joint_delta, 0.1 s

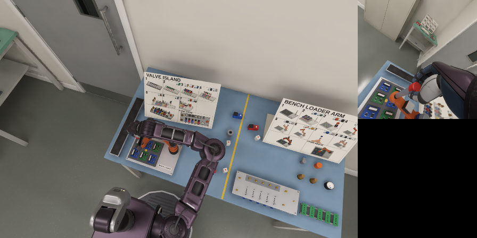R joints 91 16 -79 111 82 -66 22, 390 131 1090, -2 -1 -100, 26 97 -2, 17, tips 13 22 104, 20 51 105, 5 52 105, -8 36 47, -18 35 43. Torso joints 704. Base. Camera 114 -194 2076, 38 15 -91, 29 -96 -3

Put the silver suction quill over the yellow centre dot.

R493500495502491504501485t501515496i499495498m500493497r500500500l500500500 B500500500
